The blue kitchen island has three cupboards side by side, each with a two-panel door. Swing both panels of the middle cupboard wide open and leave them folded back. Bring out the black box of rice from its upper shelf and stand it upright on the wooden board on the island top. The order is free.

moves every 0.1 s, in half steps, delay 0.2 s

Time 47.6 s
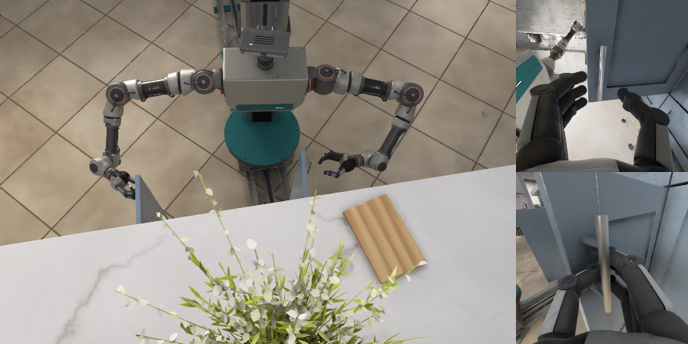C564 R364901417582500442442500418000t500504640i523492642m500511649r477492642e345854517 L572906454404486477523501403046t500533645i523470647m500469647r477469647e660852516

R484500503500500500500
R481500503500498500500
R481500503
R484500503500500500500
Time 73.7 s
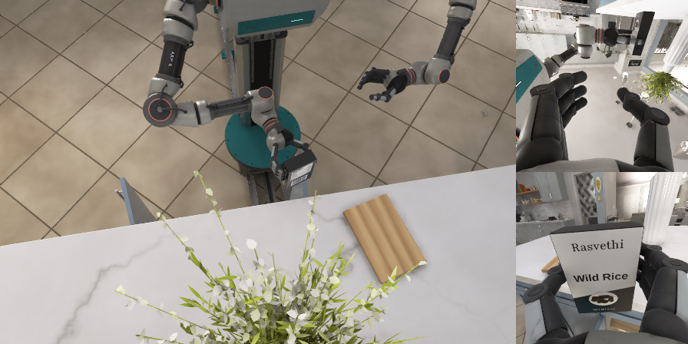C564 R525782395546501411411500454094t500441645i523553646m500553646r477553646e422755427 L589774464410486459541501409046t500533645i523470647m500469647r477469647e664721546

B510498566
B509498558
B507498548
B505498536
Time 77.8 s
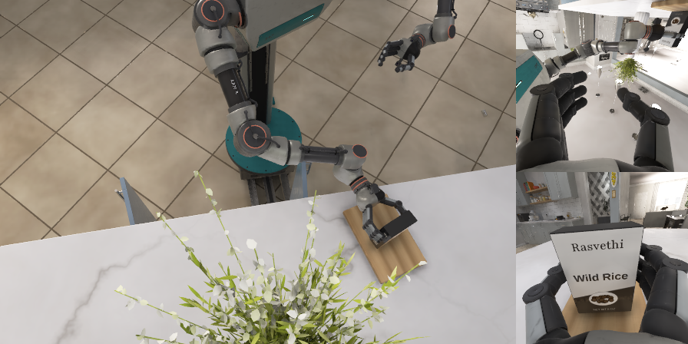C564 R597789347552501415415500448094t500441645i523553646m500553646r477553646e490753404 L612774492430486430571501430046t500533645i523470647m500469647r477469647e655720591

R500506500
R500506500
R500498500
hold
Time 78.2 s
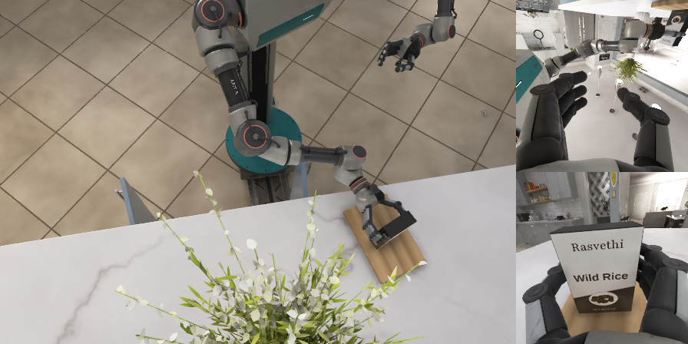C564 R597790347552500415415500448094t500441645i523553646m500553646r477553646e490753405 L612774492430486430571501430046t500533645i523470647m500469647r477469647e655720591

hold
hold
hold
hold
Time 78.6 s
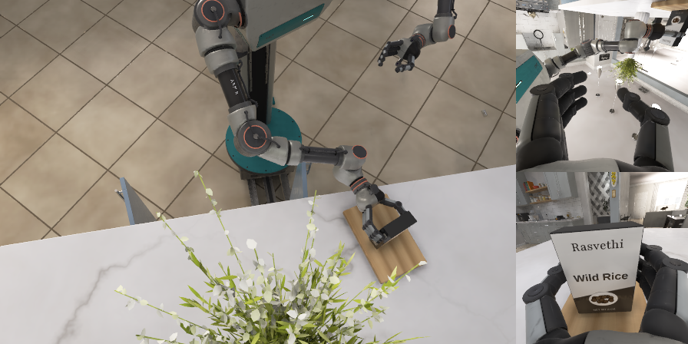C564 R597790347552501415415500448094t500441645i523553646m500553646r477553646e490753405 L612775492430486430571501430046t500533645i523470647m500469647r477469647e655720591

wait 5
R498500501
R498502501
hold
R500504500
hold
hold
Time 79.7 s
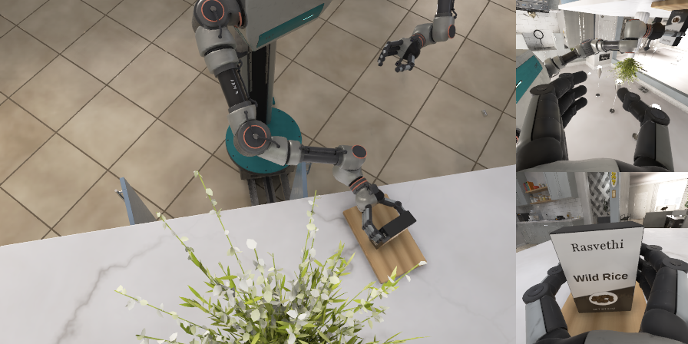C564 R597790348552501415415500448094t500441645i523553646m500553646r477553646e490754405 L612774492430486430571501430046t500533645i523470646m500469647r477469647e655720591

hold
hold
hold
hold
hold
R500500500
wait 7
Rt500510501i500493501m500493501r500494501
Rt500503500i500498500m500498500r500498500
Rt500499500i500501500m500501500r500501500
Rt500499500i500501500m500501500r500501500
Rt500498500i500502500m500502500r500502500
Rt500498500i500503500m500503500r500503500
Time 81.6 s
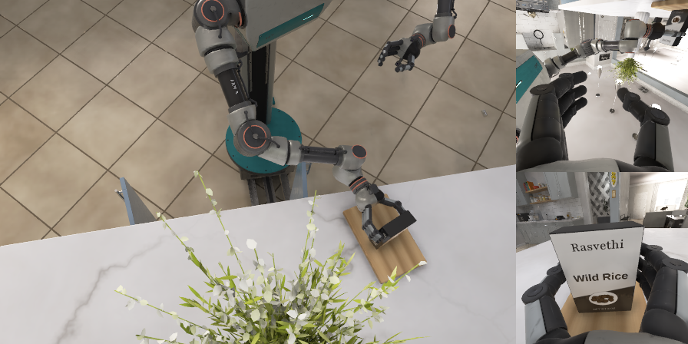C564 R597790348552501415415500448098t500439644i523555646m500555646r477555646e490754405 L612774492430486430571501430046t500533645i523470647m500469647r477469647e655720591

Rt500494500i500508500m500507500r500507500
Rt500491500i500512500m500512500r500512500
Rt500487500i500511501m500515500r500515500
Ri500512500m500509500r500509500
Rm500507500r500507500
Rm500503500r500503500
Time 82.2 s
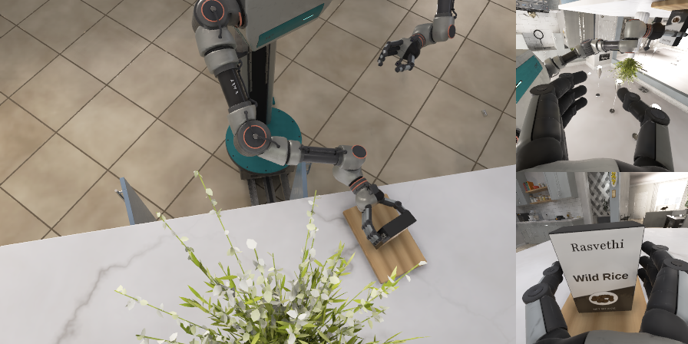C564 R597790348552501415415500448120t500430645i523567646m500567647r477567647e490754405 L612774492430486430571501430046t500533645i523470647m500469647r477469647e655720591

hold
hold
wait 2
R495502507
R490502513
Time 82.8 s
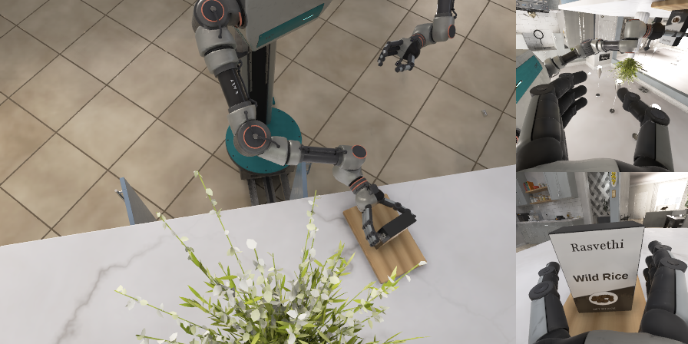C564 R597790348552501415415500448126t500424644i523574646m500574646r477574646e490754405 L612774492430486430571501430046t500533645i523470646m500469647r477469647e655720591

R485500523
R481496530497500500500
R476494539
R471494549e468500490
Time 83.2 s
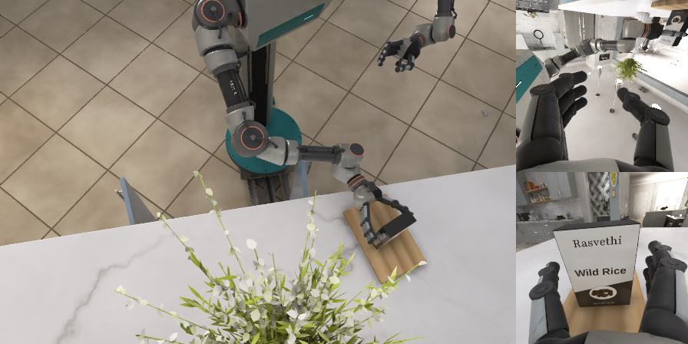C564 R595790350552501415415500448126t500424644i523574646m500574646r477574646e487754404 L612774492430486430571501430046t500533645i523470646m500469647r477469647e655720591

R464492557
R461490562500500500500
R459488566e464504494
R458486568
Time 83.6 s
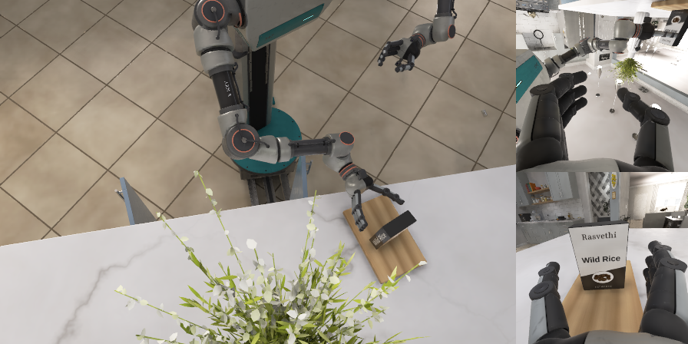C564 R588789361553500415415499447126t500424644i523574646m500574646r477574646e480755402 L612774492430486430571501430046t500533645i523470646m500469647r477469647e655720591

R459486566e472504498
R461488565
R466488558
R472490547e487504500
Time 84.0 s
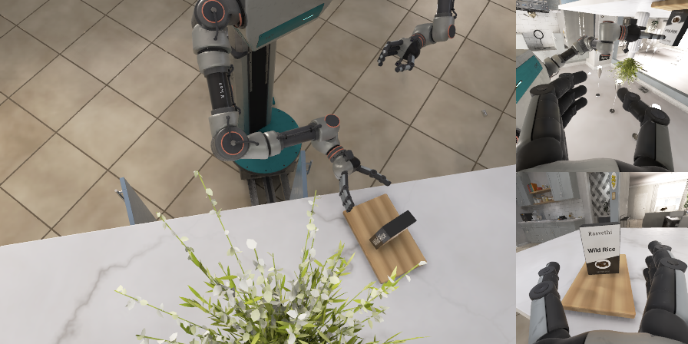C564 R579786376553500415415500447126t500424644i523574646m500574646r477574646e472756401 L612774492430486430571501430046t500533645i523470647m500469647r477469647e655720591

R479492534
R485494526
hold
R498500504
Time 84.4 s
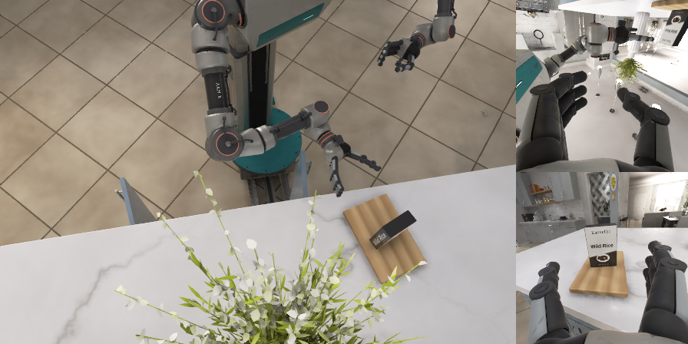C564 R572784387553500415415500447126t500424644i523574646m500574646r477574646e469757401 L612774492430486430571501430046t500533645i523470647m500469647r477469647e655720591

R500500500
hold
hold
hold
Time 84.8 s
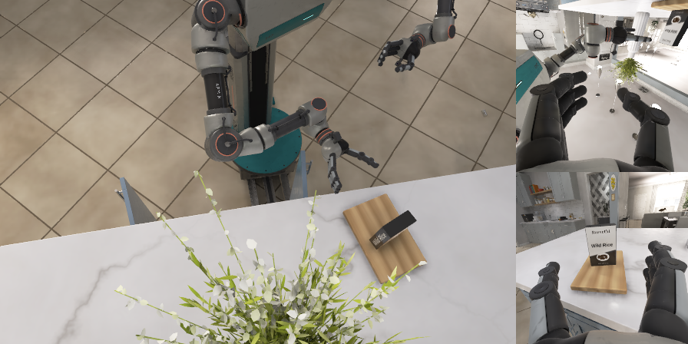C564 R571783388553500415415499447126t500424644i523574646m500574646r477574646e468758401 L612774492430486430571501430046t500533645i523470646m500469647r477469647e655720591

hold
hold
hold
hold
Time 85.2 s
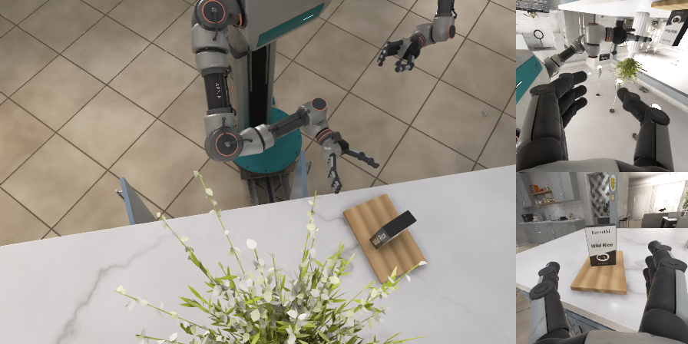C564 R571783388553500415415500447126t500424644i523574646m500574646r477574646e468758401 L612774492430486430571501430046t500533645i523470647m500469647r477469647e655720591

hold
hold
hold
hold
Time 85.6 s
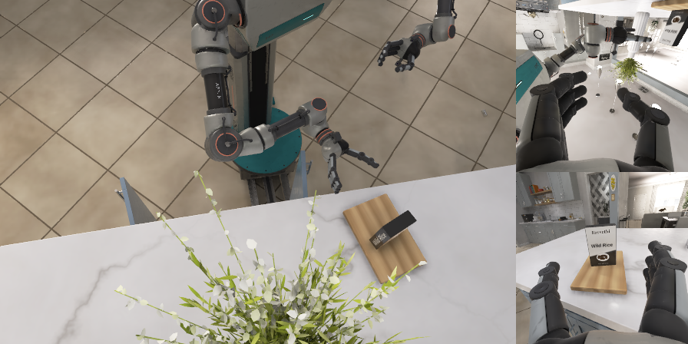C564 R571783388553500415415500447126t500424644i523574646m500574646r477574646e468758401 L612774492430486430571501430046t500533645i523470647m500469647r477469647e655720591

done
